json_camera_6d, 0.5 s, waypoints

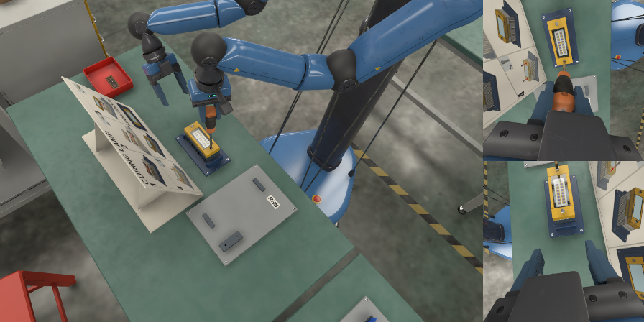R -210 -205 1095, 33 79 53, -76 55 -35, 68. L -83 -123 917, -7 48 88, 96 -21 19, 31. Base. Camera 1824, 5 -48 -88
{"right": {"position": [-0.210, -0.205, 1.095], "rotation": [0.559, 0.288, -0.778, -0.762, 0.548, -0.345], "gripper": 0.068}, "left": {"position": [-0.083, -0.123, 0.917], "rotation": [-0.279, -0.852, 0.444, 0.958, -0.214, 0.192], "gripper": 0.031}, "base": [0.000, 0.000, 0.000]}

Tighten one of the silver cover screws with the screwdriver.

{"right": {"position": [-0.210, -0.205, 1.095], "rotation": [0.559, 0.290, -0.777, -0.763, 0.547, -0.345], "gripper": 0.068}, "left": {"position": [-0.084, -0.125, 0.913], "rotation": [-0.280, -0.851, 0.444, 0.958, -0.215, 0.191], "gripper": 0.000}, "base": [0.000, -0.001, -0.001]}
